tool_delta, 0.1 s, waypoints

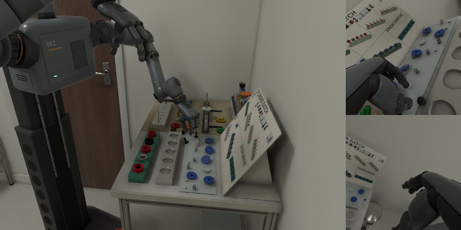R -119 156 730, 0 100 0, 89 0 -46, 96, tips 17 -13 122, 29 106 123, 6 107 125, -18 107 121. L 72 584 1050, 4 100 -5, -75 7 66, 9, tips 16 -28 123, 25 -64 125, 6 -44 75, -13 -40 67. Base. Camera 645, 0 43 90, 100 0 0

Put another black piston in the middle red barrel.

R501500500t500500500 L493498485500500500499t500500500i500500500m500500500r500500500 B500500500
